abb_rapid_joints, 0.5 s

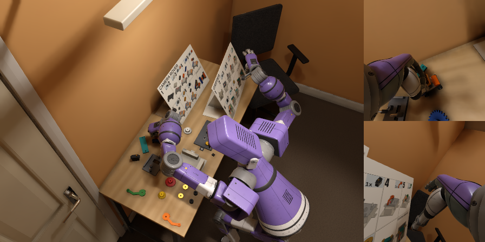R joints 17 71 57 120 26 -82 45, 446 -599 240, 42 -49 -77, 50 -58 64, 96, tips 15 -12 123, 21 106 124, 4 106 125, -13 107 122. L joints 138 12 -103 75 66 -86 92, 660 39 47, -2 4 -100, -87 -49 -1, 0, tips 18 -42 102, 20 -54 103, 6 -44 65, -10 -42 58. Torso joints 267. Base. Camera -19 699 1495, 34 -47 -82, -82 -57 -2
T_ROB_R: MoveAbsJ [17.1,71.1,56.7,120.0,26.3,-81.8,45.3], vmax, fine, tool0;
T_ROB_R: g_MoveTo 96.0;
T_ROB_R: Set_thumb [15.0,-12.1,123.0];
T_ROB_R: Set_index [21.1,105.7,124.2];
T_ROB_R: Set_middle [4.0,106.4,125.3];
T_ROB_R: Set_ring [-12.5,106.8,121.6];
T_ROB_L: MoveAbsJ [137.6,11.9,-103.0,74.5,66.3,-86.2,92.5], vmax, fine, tool0;
T_ROB_L: g_MoveTo 0.0;
T_ROB_L: Set_thumb [17.8,-41.7,101.8];
T_ROB_L: Set_index [19.6,-53.9,102.9];
T_ROB_L: Set_middle [6.3,-44.2,65.5];
T_ROB_L: Set_ring [-9.8,-41.7,58.2];
Set_torso [266.5];
Set_base [0.0,0.0,0.0];

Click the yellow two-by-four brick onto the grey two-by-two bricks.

T_ROB_R: MoveAbsJ [17.1,71.2,56.7,120.0,26.3,-81.8,45.3], vmax, fine, tool0;
T_ROB_R: Set_thumb [14.9,-12.0,123.1];
T_ROB_R: Set_index [21.1,105.6,124.3];
T_ROB_R: Set_middle [3.9,106.3,125.3];
T_ROB_R: Set_ring [-12.6,106.7,121.6];
T_ROB_L: MoveAbsJ [137.8,14.1,-101.8,77.1,66.0,-85.0,93.6], vmax, fine, tool0;
T_ROB_L: Set_thumb [17.8,-36.8,105.8];
T_ROB_L: Set_index [18.2,-58.0,107.8];
T_ROB_L: Set_middle [6.3,-43.8,71.1];
T_ROB_L: Set_ring [-9.8,-40.7,63.3];
